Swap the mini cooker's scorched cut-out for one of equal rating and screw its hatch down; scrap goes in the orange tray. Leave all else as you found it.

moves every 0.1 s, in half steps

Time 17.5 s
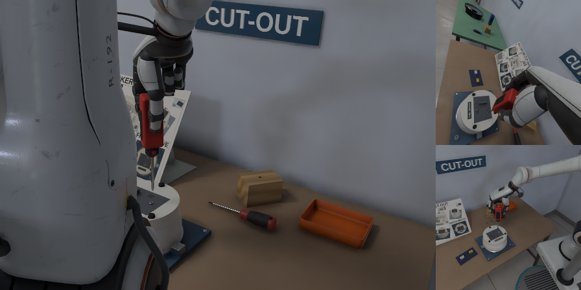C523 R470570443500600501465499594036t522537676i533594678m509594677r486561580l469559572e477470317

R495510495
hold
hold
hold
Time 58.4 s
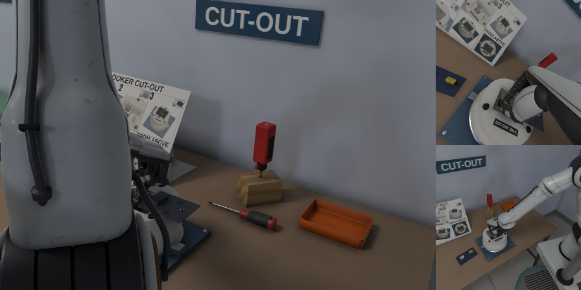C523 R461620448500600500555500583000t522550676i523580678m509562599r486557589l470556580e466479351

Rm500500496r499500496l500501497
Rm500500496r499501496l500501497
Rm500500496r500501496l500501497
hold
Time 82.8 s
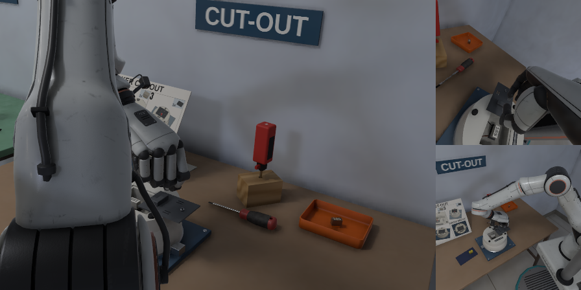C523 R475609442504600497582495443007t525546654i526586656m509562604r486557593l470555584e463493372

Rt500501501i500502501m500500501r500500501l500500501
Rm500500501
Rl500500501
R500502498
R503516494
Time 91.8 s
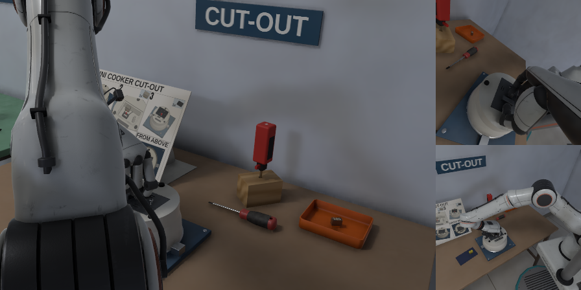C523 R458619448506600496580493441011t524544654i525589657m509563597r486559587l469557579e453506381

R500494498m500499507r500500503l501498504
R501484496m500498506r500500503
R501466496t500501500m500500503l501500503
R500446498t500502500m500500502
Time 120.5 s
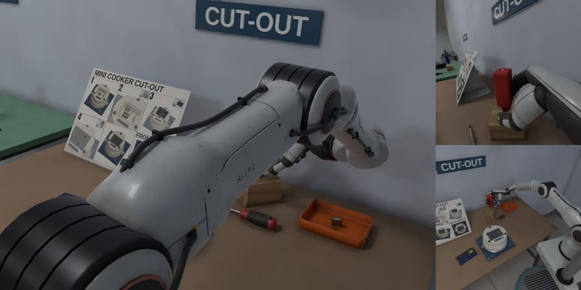C523 R539615498432571520496469595064t522524676i533609678m509610678r487556589l470556580e530539381

Rr499500503l500500502
Rr499500503l500500503
Rt500498500
Rr500501502l500500502
Rr500501502l500500501
R503494496
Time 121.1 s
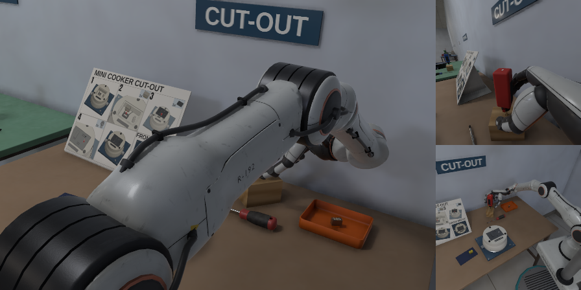C523 R539615498432571520496469595079t522516676i533616678m509617678r486557593l470556584e530539381

R516482493
R529466487
R540454485
R542448484499500496500
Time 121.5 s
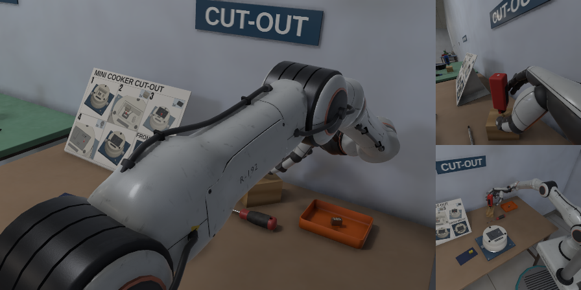C523 R544610496432571520496469595079t522516676i533616678m509617678r486557594l469556584e532538380

R540438485496502487500
R531426488494504478500
R527414489489504465500
R527404489487506455500
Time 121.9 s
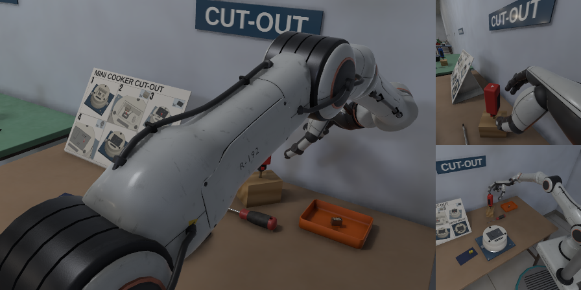C523 R552596494444581518494475597079t522516676i533616678m509617678r486557594l469556584e530525376

R524402491487506453500
R520414490486504458500
R518432491488504467500
R513450494493504474500
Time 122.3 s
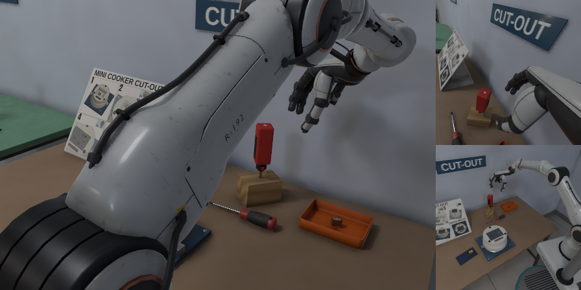C523 R559578492471595511493486599079t522516676i533616678m509617678r486557594l469556584e522509371

R507470495495502485500
R503484496498500491500
hold
R498496498
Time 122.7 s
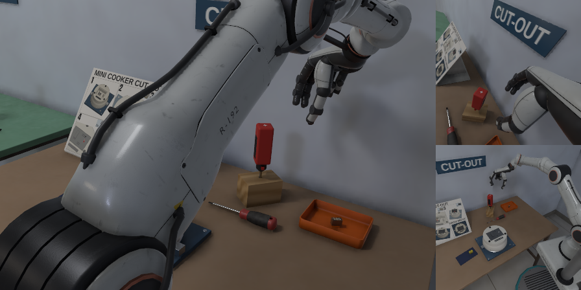C523 R561575492479597509493489599079t522516676i533616678m509617678r486557594l469556584e520506371

hold
hold
hold
R501498496
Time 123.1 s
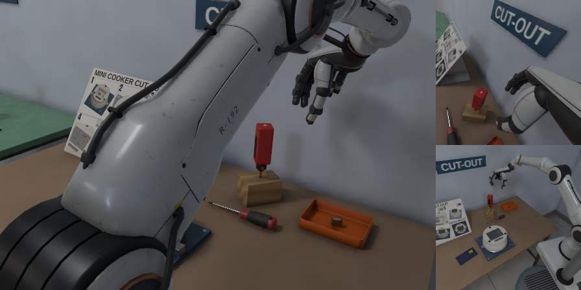C523 R560575492479597509493489599079t522516676i533616678m509617678r486557594l469556584e519506371

hold
hold
hold
hold
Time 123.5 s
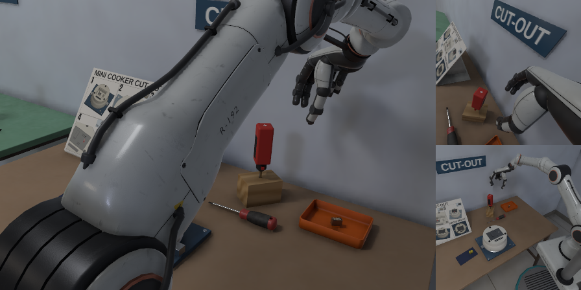C523 R560575492479597509493489599079t522516676i533616678m509617678r486557594l469556584e520506371

done
